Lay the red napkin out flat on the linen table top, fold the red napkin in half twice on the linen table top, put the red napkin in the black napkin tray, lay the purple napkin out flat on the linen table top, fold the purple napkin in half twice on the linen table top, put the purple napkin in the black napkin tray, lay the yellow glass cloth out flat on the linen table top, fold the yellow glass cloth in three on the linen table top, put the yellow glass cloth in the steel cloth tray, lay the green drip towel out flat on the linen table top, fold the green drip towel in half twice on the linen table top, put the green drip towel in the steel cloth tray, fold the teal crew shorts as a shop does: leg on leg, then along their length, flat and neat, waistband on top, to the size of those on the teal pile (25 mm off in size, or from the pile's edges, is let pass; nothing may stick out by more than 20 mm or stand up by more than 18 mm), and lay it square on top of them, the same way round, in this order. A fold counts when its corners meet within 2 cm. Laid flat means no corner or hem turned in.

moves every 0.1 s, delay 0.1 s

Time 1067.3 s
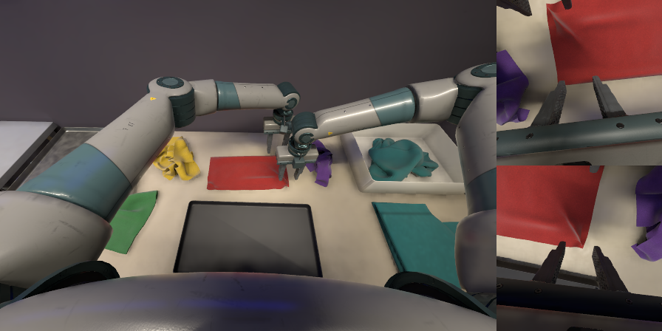C556 R538657343500600500600500505052e613553328 L531656377500600498400500495051e452569344

R501517500 L520519499
R500511500 L508513498
L502506499
hold
L499500499500500499500
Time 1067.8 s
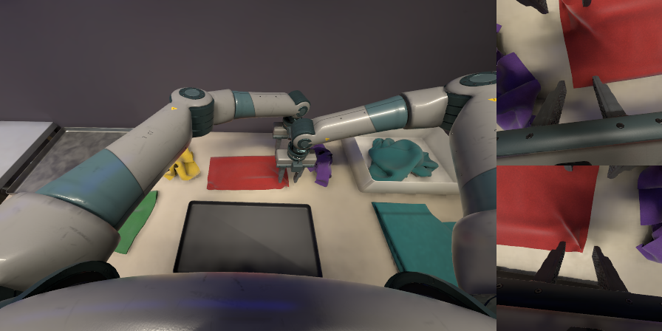C556 R539662343500600500600500501052e613558328 L538662377500600500400500499051e463574341

hold
hold
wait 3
L498499499
R498499499
hold
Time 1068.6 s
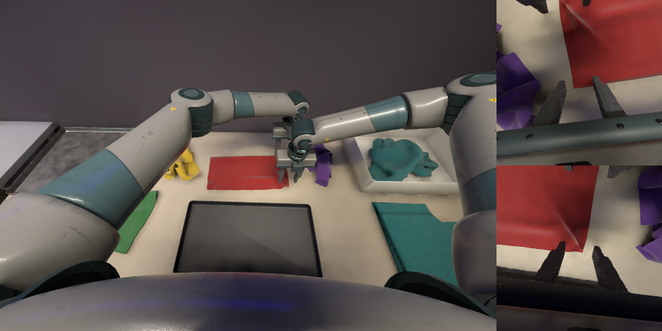C556 R539662343500600500600500501052e613558328 L538662377500600500400500499051e463574341

hold
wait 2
R495499501501500500500 L495500499
R490500503502500500500 L491501499499500500500
R483502507503500500500 L485503500497500500500
R479504509504500500503 L481504500496500500503
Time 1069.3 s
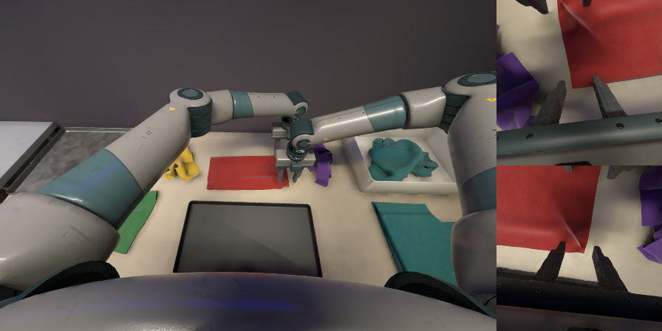C556 R537663344500600501600500501052e611558330 L536663377500600499400500500051e461575341

R480507508505500500500 L481508501495500500500
R484510506505500500496 L485511500495500500496
R489513503 L491514499
R494514501e491509503 L495515498e505508497
R497512500 L497513498
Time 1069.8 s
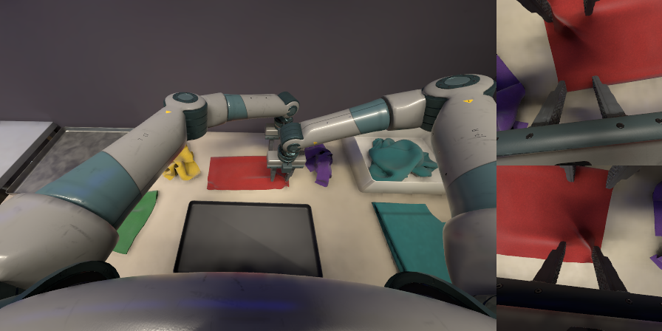C556 R531666347500600506600500501051e606561332 L531667377500600493400500500050e459578341

R498509500501500500500 L498510499
hold
R499502499
hold
hold
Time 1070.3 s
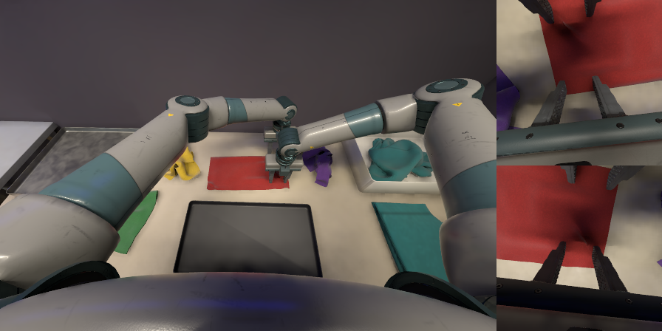C556 R530670348500600507600500501051e604563333 L531670378500600493400500500050e460579341

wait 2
R499500498
R499500497
R500500495
R500499493
R500499492
R500500492
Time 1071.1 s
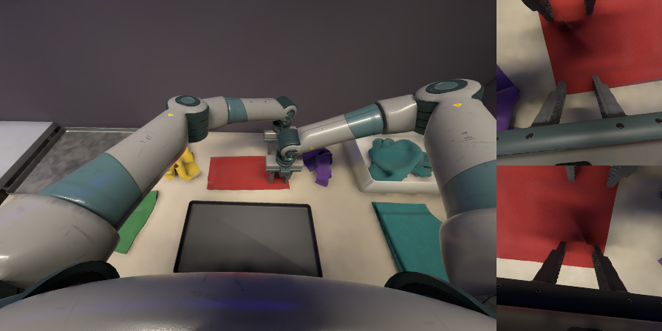C556 R530670346500600507600500501051e605564332 L531670378500600493400500500050e460579341

R500500493
R500500493
R500499493
R499499494
hold
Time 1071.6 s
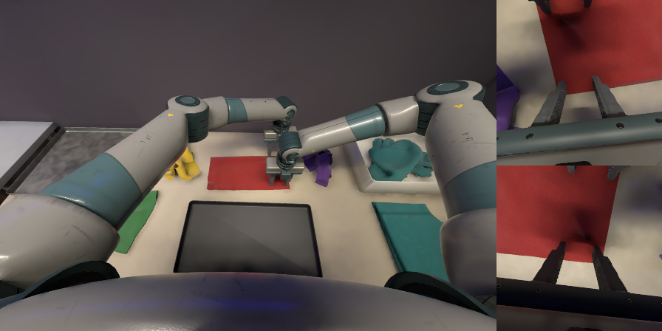C556 R531670344500600507600500501051e605564332 L531670378500600493400500500050e460579341

hold
hold
hold
R500497500 L499499498
R501494500500500500505 L501496498500500501505
R503490500 L504491497
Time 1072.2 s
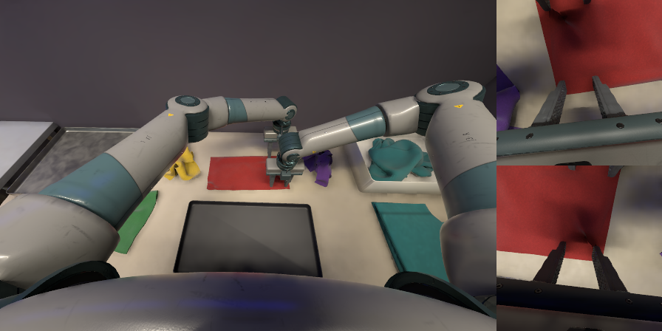C556 R531670343500600507600500501051e606564332 L530670377500600493400500500050e459579341

R506487499 L507487497501500500500
R512487499497500500497 L511486497503500500496
R516488498495500500500 L514488498505500499497
R517491499494500500500 L514492499506500500500
R514494499495500500500 L511495500505500500500
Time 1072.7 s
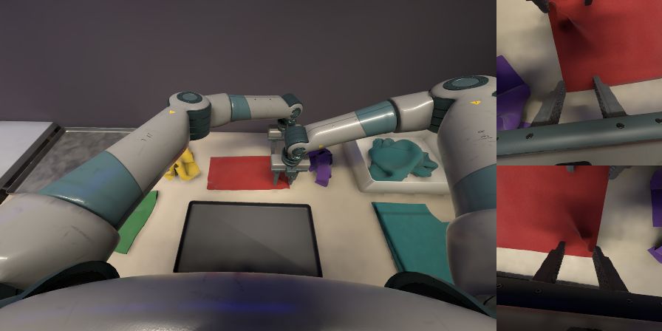C556 R535665343500600504600500501053e609561330 L535666377500600496400500500052e461577341

L506497500
R504498499
hold
hold
R499499499
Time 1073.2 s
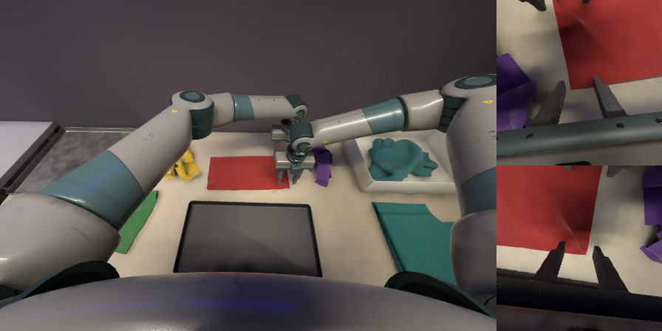C556 R538664343500600500600500501053e613559329 L537666377500600499400500500052e463576341

hold
R499499500500498500496 L500499500
R499499501500495500500 L500498501499500500500
R498499502501490500492 L500497502498500500500
R498499503501485499500 L499497502497500500500
R497499504502482499492 L499497503496500500500
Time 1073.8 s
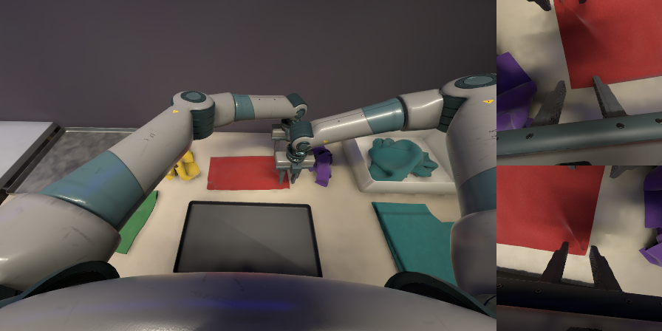C556 R538664343500600500600500505041e612559329 L537665378500600498400500500052e464576340

R497500504502480499500e492494505 L499497503495500500500
R497500504502479499493 L499497503495500500500
R498501503502479499500 L499497502495500500500
R498501503501479499492 L499497501495500500500
R498501502501479499500 L499497501495500500500
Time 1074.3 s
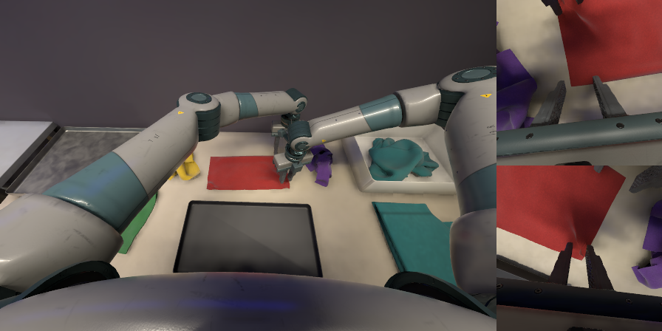C556 R537664345501600503594498533026e610556330 L537664379500600492400500500052e468576339

R499501502502479499493 L499498499495500500500
R499502502502479500500 L499498499496500500500
R499504501501483500500 L498498498497500500500
R499508500 L499498498
R499511500
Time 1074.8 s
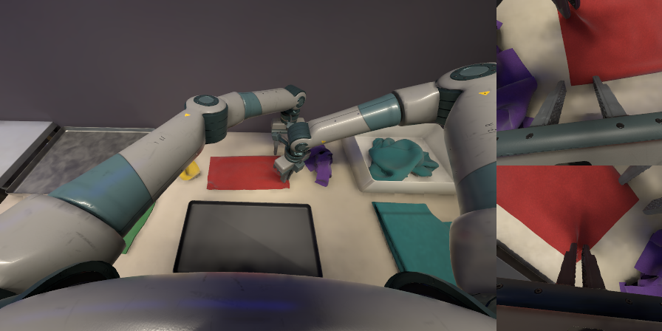C556 R537665347500600505581497559011e609555331 L537663380500599485400500500052e472577338

R499511500
R499507500
R499503499501500500500
hold
hold
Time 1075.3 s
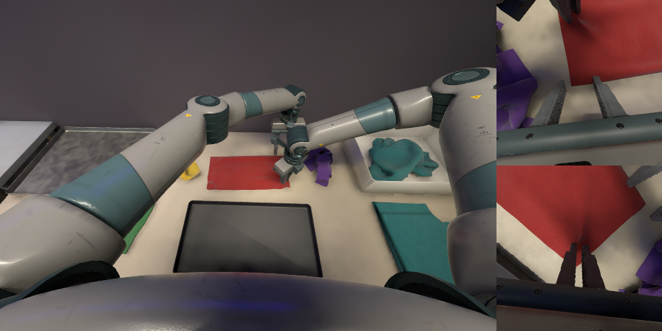C556 R537669347500600505579497562011e608558331 L537663380500599484400500500052e473577337

hold
hold
R500500499500500500506
hold
R499499499
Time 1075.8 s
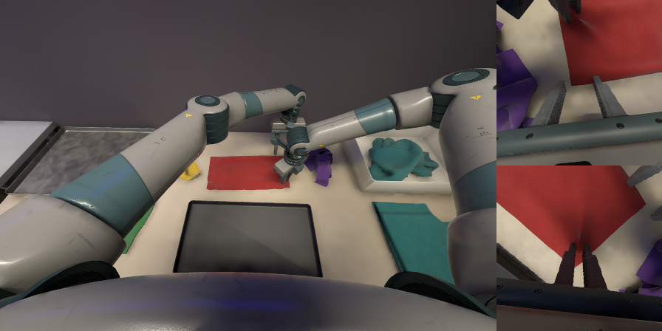C556 R537669347500600505579497562017e608558331 L537663380500599484400500500052e473577337

hold
hold
R499499499
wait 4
R499499499500500499505
R500499498
R500499498500500500509
R499499498500500500500
